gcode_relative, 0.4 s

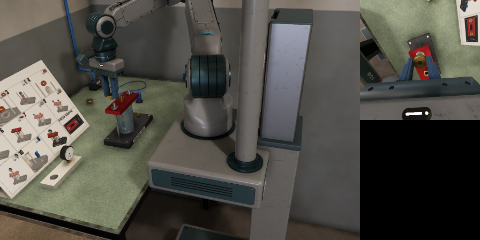R 395 -25 199, 0 1 -100, 97 -26 0, 27. Base. Camera -162 836 671, 30 -81 -50, -95 -32 -5

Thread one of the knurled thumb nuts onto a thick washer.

G91 G1 X-0.6 Y-2.8 Z-8.7 A0.0 B0.0 C0.0 S21.7
